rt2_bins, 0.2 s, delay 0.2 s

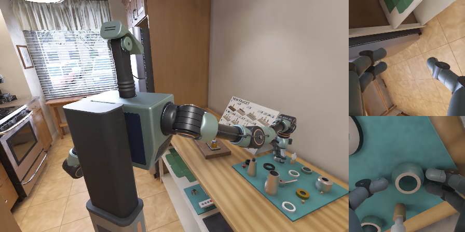R 551 -611 880, 0 0 -100, 99 17 0, 50, tips 0 -34 131, 12 33 132, -12 33 132. L 458 327 810, 69 13 -72, -71 -8 -70, 60, tips 0 39 145, 12 -38 147, -12 -38 146. Base. Camera -434 -426 1498, 84 40 -37, 42 -91 -5

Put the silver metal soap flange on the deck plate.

0 128 127 125 128 128 128 153 128 128 128 128 128 128 128 128 128 128 128 128 128 128 128 133 128 128 128 128 128 128 128 128 128 128 128 128
